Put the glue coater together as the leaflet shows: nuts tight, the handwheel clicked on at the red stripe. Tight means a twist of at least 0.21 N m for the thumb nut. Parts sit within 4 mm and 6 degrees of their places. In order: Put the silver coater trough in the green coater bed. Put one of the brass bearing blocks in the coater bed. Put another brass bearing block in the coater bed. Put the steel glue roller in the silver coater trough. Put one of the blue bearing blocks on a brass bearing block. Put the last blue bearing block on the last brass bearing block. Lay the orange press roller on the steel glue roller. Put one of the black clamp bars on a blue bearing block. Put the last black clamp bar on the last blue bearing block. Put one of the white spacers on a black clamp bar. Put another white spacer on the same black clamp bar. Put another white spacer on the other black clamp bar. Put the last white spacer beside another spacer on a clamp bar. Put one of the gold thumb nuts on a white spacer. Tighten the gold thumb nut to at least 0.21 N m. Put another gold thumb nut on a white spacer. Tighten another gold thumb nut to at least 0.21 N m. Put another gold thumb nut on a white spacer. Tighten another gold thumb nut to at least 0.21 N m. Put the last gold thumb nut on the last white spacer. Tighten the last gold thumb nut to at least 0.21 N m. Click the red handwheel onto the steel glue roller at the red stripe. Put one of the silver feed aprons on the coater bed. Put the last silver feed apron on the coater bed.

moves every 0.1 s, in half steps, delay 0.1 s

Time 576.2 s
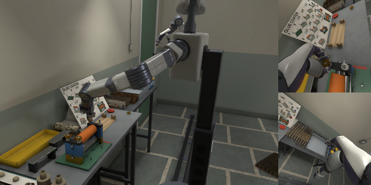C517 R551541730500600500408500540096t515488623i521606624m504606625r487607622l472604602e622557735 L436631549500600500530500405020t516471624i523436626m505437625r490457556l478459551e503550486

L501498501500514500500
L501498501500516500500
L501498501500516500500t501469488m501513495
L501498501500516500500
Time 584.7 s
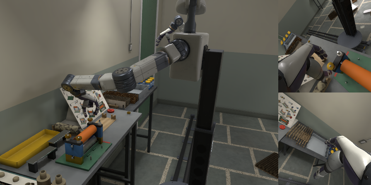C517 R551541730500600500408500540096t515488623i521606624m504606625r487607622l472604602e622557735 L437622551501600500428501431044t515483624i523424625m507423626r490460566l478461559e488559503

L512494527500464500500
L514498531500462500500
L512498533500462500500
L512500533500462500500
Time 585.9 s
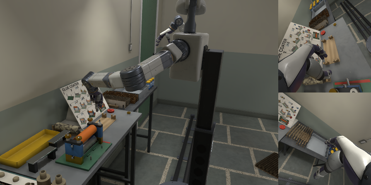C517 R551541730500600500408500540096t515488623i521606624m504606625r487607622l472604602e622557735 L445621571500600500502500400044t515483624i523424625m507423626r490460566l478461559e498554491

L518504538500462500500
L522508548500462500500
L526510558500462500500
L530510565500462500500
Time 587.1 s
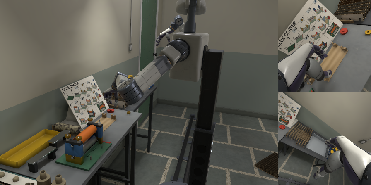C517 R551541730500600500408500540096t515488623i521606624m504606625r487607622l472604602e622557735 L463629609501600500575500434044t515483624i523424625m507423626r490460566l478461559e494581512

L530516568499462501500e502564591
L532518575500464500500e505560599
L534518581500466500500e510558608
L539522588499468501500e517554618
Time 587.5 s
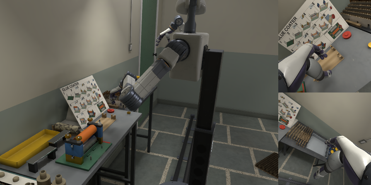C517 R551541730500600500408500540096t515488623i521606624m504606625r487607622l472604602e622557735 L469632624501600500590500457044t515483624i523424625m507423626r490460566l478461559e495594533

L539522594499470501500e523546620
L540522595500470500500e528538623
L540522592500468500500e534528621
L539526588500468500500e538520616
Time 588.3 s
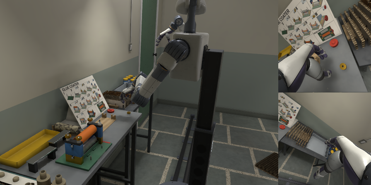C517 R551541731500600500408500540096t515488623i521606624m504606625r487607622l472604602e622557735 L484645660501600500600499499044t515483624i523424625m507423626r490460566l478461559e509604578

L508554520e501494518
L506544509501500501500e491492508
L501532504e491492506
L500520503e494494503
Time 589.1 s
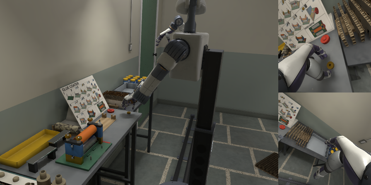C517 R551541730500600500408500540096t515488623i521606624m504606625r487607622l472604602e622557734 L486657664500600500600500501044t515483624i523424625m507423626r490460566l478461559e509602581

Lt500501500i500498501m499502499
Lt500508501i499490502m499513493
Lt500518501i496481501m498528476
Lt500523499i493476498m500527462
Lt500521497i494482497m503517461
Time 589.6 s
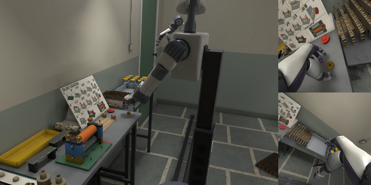C517 R551541730500600500408500540096t515488623i521606624m504606625r487607622l472604602e622557734 L486657664500600500600500501056t515499625i520405626m505451601r490460566l478461559e509602581

Li496490498m502506478
Lm500501490
Lm500501495
Lt500501500
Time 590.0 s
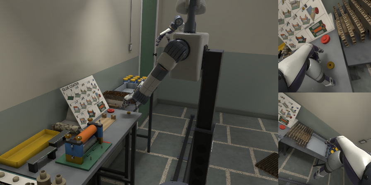C517 R551541730500600500408500540096t515488623i521606624m504606625r487607622l472604602e622557734 L486657664500600500600500501070t515512623i516396624m506456577r490460566l478461559e509602581

hold
hold
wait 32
L500502500t500489502i499505501
L500506500500498500500t500482502i499512501e490494501
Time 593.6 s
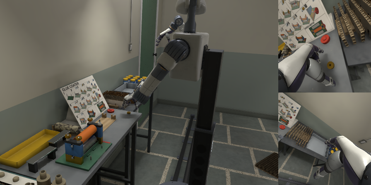C517 R551541730500600500408500540096t515488623i521606624m504606625r487607622l472604602e622557734 L486657664500600500600500501067t515510623i515398625m507457575r490460566l478461559e509602581

L500508497t500484501i500511500e486492503
L499508499t500489500i500507499e487492501
L499512499t500489499i500508499
L500516500t500488500i500512500
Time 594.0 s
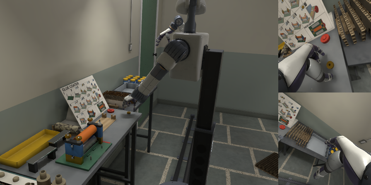C517 R551541730500600500408500540096t515488623i521606624m504606625r487607622l472604602e622557735 L486659664500600500600500502042t515491624i515412625m507457575r490460566l478461559e507601581

L500516500t500494500i500512500e499498504
L501514501t500497500i500505500e493494504
L499514501t500498500i500504500e491494506
L499516501e491494506
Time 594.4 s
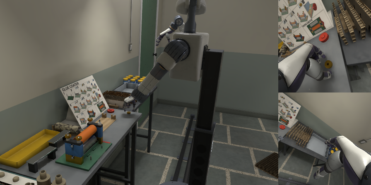C517 R551541730500600500408500540096t515488623i521606624m504606625r487607622l472604602e622557735 L486663664500600500600500501029t515484624i515422625m507457575r490460566l478461559e506600582

L499512501t500498500i500505500m500500499e491492506
L500510500t501490498i501512498m500500497r500500498l501500498e493492504
L500506500t500499500i500499500m500499500r500500501l501500500e490492504
L500504500m500500501r500500501e490492504
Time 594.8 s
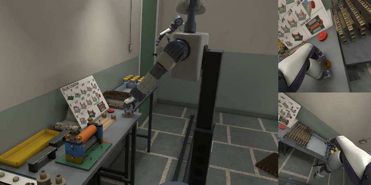C517 R551541730500600500408500540096t515488623i521606624m504606625r487607622l472604602e622557735 L486665664500600500600500501019t516478623i516431625m507457573r490460565l479461558e504599583

L500502500r500500501
L501504499i500498500l500500501
Lt500501500
hold
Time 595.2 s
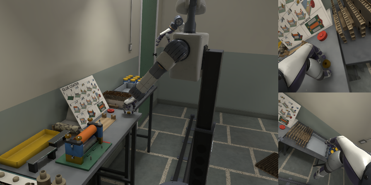C517 R551541730500600500408500540096t515488623i521606624m504606625r487607622l472604602e622557735 L486665664500600500600500501026t515482624i515424625m507457575r490460566l479461560e504598583

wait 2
Lt500488500i500511500
hold
Lt500489500i500511500
Lt500498499i500503499m500500499l500500499
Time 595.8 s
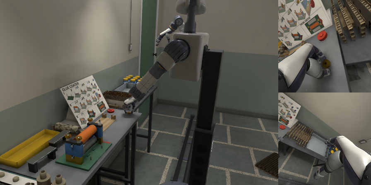C517 R551541730500600500408500540096t515488623i521606624m504606625r487607622l472604602e622557735 L486665664500600500600500501013t515473625i515432626m507457574r490460566l479461560e504598583

Lt501493498i501508498m500500497r500500497l500500498
Lt501488496i502513496l500500497
Lt501487496m500500497r500500497
Lt501486496i502514496m500500497r500500497l501499497
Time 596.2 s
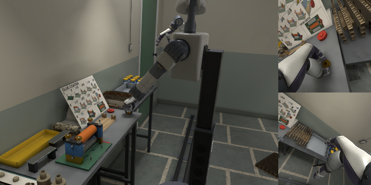C517 R551541730500600500408500540096t515488623i521606624m504606625r487607622l472604602e622557735 L486666664500600500600500501012t515472624i515434625m507457572r490460564l479461557e504598583

Lm500500497r500500497
L500500500m500500497r500500497l501499498
Lm500500497r500500497l500500498
hold
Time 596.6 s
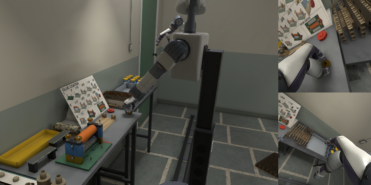C517 R551541730500600500408500540096t515488623i521606624m504606625r487607622l472604602e622557735 L486666664500600500600500501011t515472624i515434625m507457567r490460559l479460554e504598583

Lm500500497r500499497l500500498
hold
hold
L500490500m500499498r500499499l500499499
L500478500500498500500
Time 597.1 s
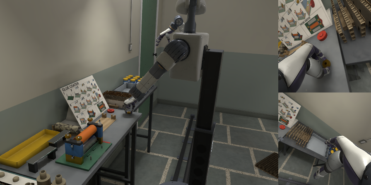C517 R551541730500600500408500540096t515488623i521606624m504606625r487607622l472604602e622557735 L486665664500600500600500501011t515472624i515434625m507457565r490459557l479460552e503598583

L499466499500496500500
L499458499500494500500m500499499r499499499
L497446491500494500500
L493438479500494500500e475488483
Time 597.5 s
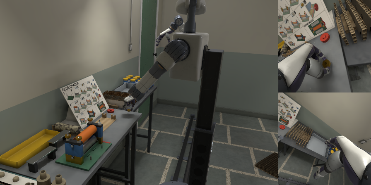C517 R551541730500600500408500540096t515488623i521606624m504606625r487607622l472604602e622557735 L486658664500600501600500505012t515472624i515434625m507455563r490458556l478459551e501597582

L485444453499492499500e468490461
L478452432499490499500e468494444
L476460415500490500500e471498428
L476462406500490500500e474496419
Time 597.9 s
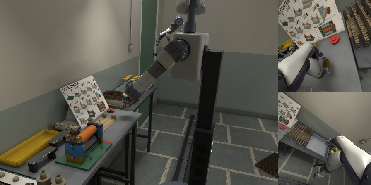C517 R551541730500600500408500540096t515488623i521606624m504606625r487607622l472604602e622558734 L482646653500600501599500511012t515472624i515434625m507455562r490458556l478459551e495596571

L473466404499490499500e476492415
L471468408497490500500e480488419
L471466408499490501500e483486419
L473464412500490500500e487482421
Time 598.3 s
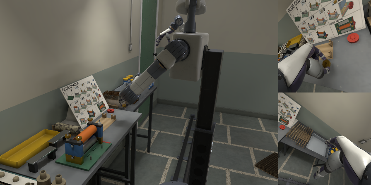C517 R551541730500600500408500540096t515488623i521606624m504606625r487607622l472604602e622558734 L477639633500600500598500518012t515472624i515434625m507455562r490458556l478459551e490593553

L471464411499490499500e488478419
L470464409499490499500e491474419
L471464408500490500500e494472419
L471464408499490501500e498468418
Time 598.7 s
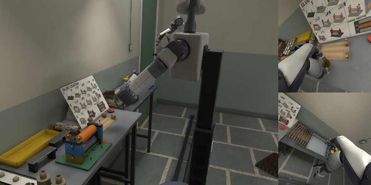C517 R551541730500600500408500540096t515488623i521606624m504606625r487607622l472604602e622558735 L470631614500600501597499525012t515472624i515434625m507455562r490458556l478459551e488588535

L471466408497490500500e502464417
L471468405499488499500e508458414
L470470406500488500500e512456415
L470474406500486500500e515452418
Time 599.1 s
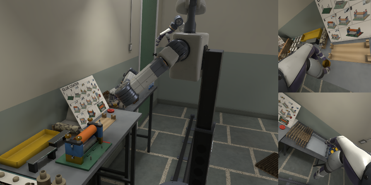C517 R551541730500600500408500540096t515488623i521606624m504606625r487607622l472604602e622558734 L464624594500600500595500533012t515472624i515434625m507455562r490458556l478459551e490580517

L471482405500484500500e521450421
L473486401500482500500e526448424
L473492401500480500500e529446427
L471494402500480500500e530442431
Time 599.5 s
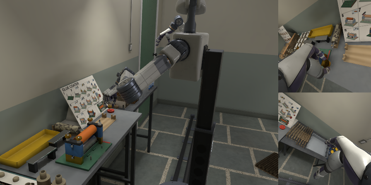C517 R551541730500600500408500540096t515488623i521606624m504606625r487607622l472604602e622558735 L458620574500600500590500544012t515472624i515434625m507455562r490458556l478459551e495569500

L473494406500482500500
L474496413500484500500
L478498423497486500500
L481500438499488501500t503487497r500499500
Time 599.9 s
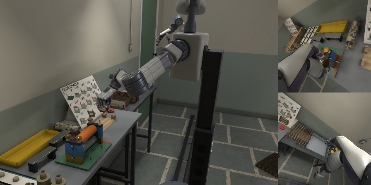C517 R551541730500600500408500540096t515488623i521606624m504606625r487607622l472604602e622557735 L453620555500600501584499555012t515472624i515434625m507455562r490458556l478459551e501557489

L486508452500490500500
L492516466500494500500
L496520482500496500500
L499520493
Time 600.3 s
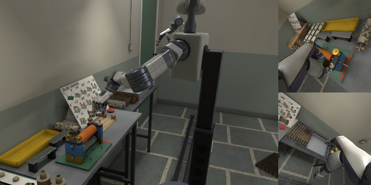C517 R551541730500600500408500540096t515488623i521606624m504606625r487607622l472604602e622557735 L450622545500600500580500560012t516472624i515434625m507455562r490457556l478459551e504553486

L500512500
hold
Lt500487496
hold
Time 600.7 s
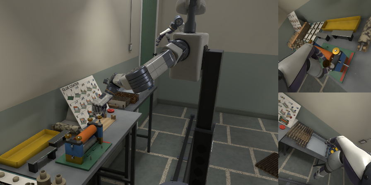C517 R551541730500600500408500540096t515488623i521606624m504606625r487607622l472604602e622557735 L450624545500600500580500560012t516472624i515434625m507455562r490457556l478459551e504554487

hold
L500500500
L499502499
L499504499
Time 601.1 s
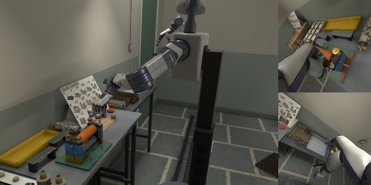C517 R551541730500600500408500540096t515488623i521606624m504606625r487607622l472604602e622557735 L450624545500600500580500560012t515472624i515434625m507455562r490457556l478459551e504554487

L500506500
L500506500
L500506500
L500508500
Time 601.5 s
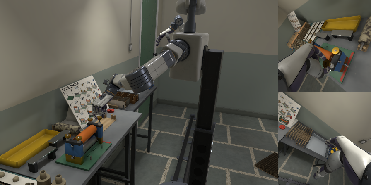C517 R551541730500600500408500540096t515488623i521606624m504606625r487607622l472604602e622557735 L450625545500600500580500560012t515472624i515434625m507455562r490457556l478459551e504555487

L500508500
L500506500
L500506500
L500508500
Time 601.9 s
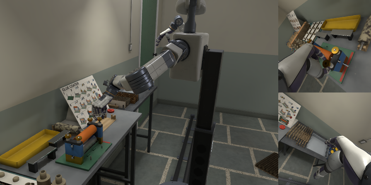C517 R551541730500600500408500540096t515488623i521606624m504606625r487607622l472604602e622557735 L450627545500600500580500560012t515472624i515434625m507455562r490457556l478459551e504556487

L500508500
hold
L500504500
L500504500
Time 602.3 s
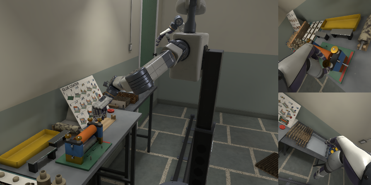C517 R551541730500600500408500540096t515488623i521606624m504606625r487607622l472604602e622557735 L450628545500600500580500560012t515472624i515434625m507455562r490457556l478459551e504556487

L500504500
hold
L499502499
L499504499
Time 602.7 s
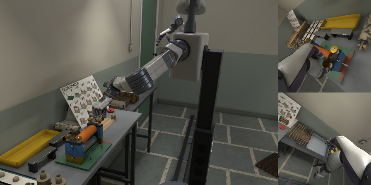C517 R551541730500600500408500540096t515488623i521606624m504606625r487607622l472604602e622557735 L450629545500600500580500560012t515472624i515434625m507455562r490457556l478459551e504557487

L499504499
hold
L500506500
L499500499
hold
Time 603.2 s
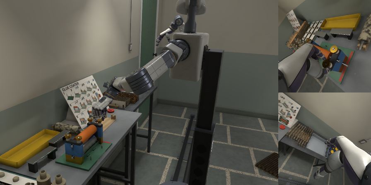C517 R551541730500600500408500540096t515488623i521606624m504606625r487607622l472604602e622557735 L450629545500600500580500560012t515472624i515435625m507455562r490457556l478459551e504557487

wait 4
Lt501494498i501506498m500500501r500500501l500500501
Lt500504500i500496500m500500502r500501502l500501502
Lt500504500i500495500m500500503r500501502
Li499496500r500501502l501501502
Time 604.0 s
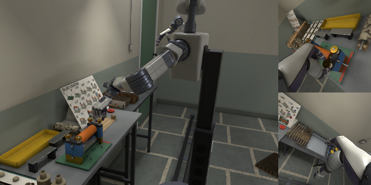C517 R551541730500600500408500540096t515488623i521606624m504606625r487607622l472604602e622557735 L450629545500600500580500560016t515475624i515433625m507455564r490458558l478459553e504557487

Lt501502500m500500502r500500502
Lt502501500m500501502r500500502l501500502
Lt502499500i500501500
Lt501494499i501506499m500500502r500500501
Lt500488498i501512498r500500501
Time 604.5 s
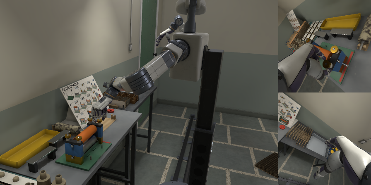C517 R551541730500600500408500540096t515488623i521606624m504606625r487607622l472604602e622557735 L450629545500600500580500560018t517477624i515431625m507456567r490458561l479460555e504557487

Lt500484497i502515497l500500501
Lt497486497i502513497
hold
Lt496486497i504513497m500500501
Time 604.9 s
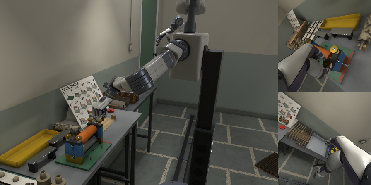C517 R551541730500600500408500540096t515488623i521606624m504606625r487607622l472604602e622557735 L450629545500600500580500560013t516473624i515435625m507455568r490458561l479460556e504557487

Lt496485496i505514496r500500501
Lt496484497i505514496
Lt497483497i504515496
Lt498482497i502515496
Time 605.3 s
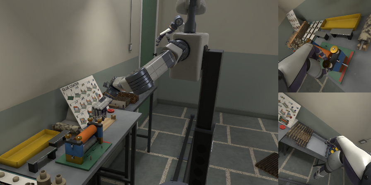C517 R551541730500600500408500540096t515488623i521606624m504606625r487607622l472604602e622557735 L450629545500600500580500560011t509472624i522437625m507455569r490458562l479460556e504557487

Lt500482497i501515496
Lt502482498i499515496
Lt496497500i503502500
Lt495500500i504498500
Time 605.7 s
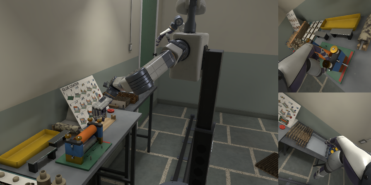C517 R551541731500600500408500540096t515488623i521606624m504606625r487607622l472604602e622557735 L450629545500600500580500560004t501468624i529442625m507455569r490458562l479460556e504557487

Lt496501500i504497500
Lt501504500i499494500
Lt509508500i492492500
Lt516508500i485492500
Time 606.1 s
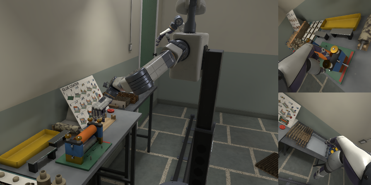C517 R551541730500600500408500540096t515488623i521606624m504606625r487607622l472604602e622557735 L450629544500600500580500560009t499470624i530437625m507455569r490458562l479460556e504557487

Lt516506499i486495500
Lt511499499i492502499
Lt505491498i498510498
Lt501485497i501515497
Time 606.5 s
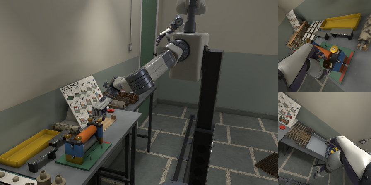C517 R551541730500600500408500540096t515488623i521606624m504606625r487607622l472604602e622557735 L450629545500600500580500560016t516475624i515432625m507455569r490458562l479460556e504557487

Lt498486497i502514497
Lt497486497
Lt497486497
Lt497485497i504513496
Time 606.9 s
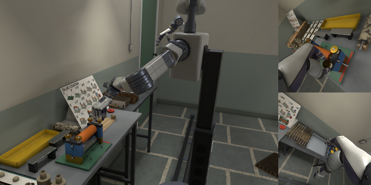C517 R551541730500600500408500540096t515488623i521606624m504606625r487607622l472604602e622557735 L450629545500600500580500560013t514473624i516436625m507455569r490458562l479460556e504557487

Lt496484497i505514496
Lt496483497i505515496
Lt497482497i503515496
Lt499482497i501516496
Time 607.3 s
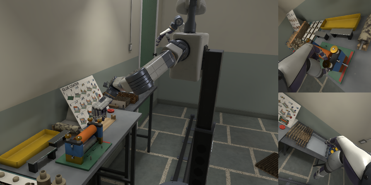C517 R551541730500600500408500540096t515488623i521606624m504606625r487607622l472604602e622557735 L450629545500600500580500560010t507472624i523437625m507455569r490458562l479460556e504557487

Lt501482497i500515496
Lt496495499i503503499
Lt496498499i504500499
Lt496501500i505498500
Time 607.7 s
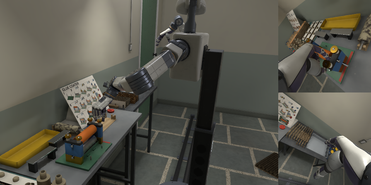C517 R551541730500600500408500540096t515488623i521606624m504606625r487607622l472604602e622557735 L450629545500600500580500560005t500468624i529440625m507455569r490458562l479460556e504557487

L500502500t499503500i501496500
Lt506507500i495493500
Lt513508500i487492500
Lt517507500i485494500
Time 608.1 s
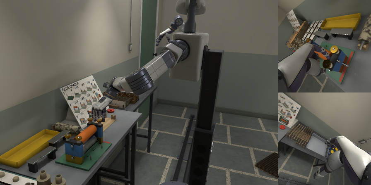C517 R551541730500600500408500540096t515488623i521606624m504606625r487607622l472604602e622557735 L450629544500600500580500560012t501472624i528435625m507455569r490458562l479460556e504557487

Lt513502500i489499500
Lt507494499i496506499
Lt502487498i500513498
Lt501484497i502515497
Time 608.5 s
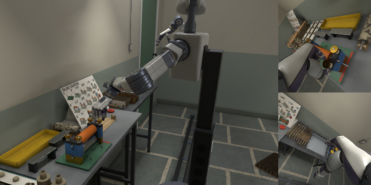C517 R551541730500600500408500540096t515488623i521606624m504606625r487607622l472604602e622557735 L450629545500600500580500560015t516475624i515434625m507455569r490458562l479460556e504557487

Lt498486497
Lt497486496i502514496
Lt496486496i503514495
Lt496485496i504514495
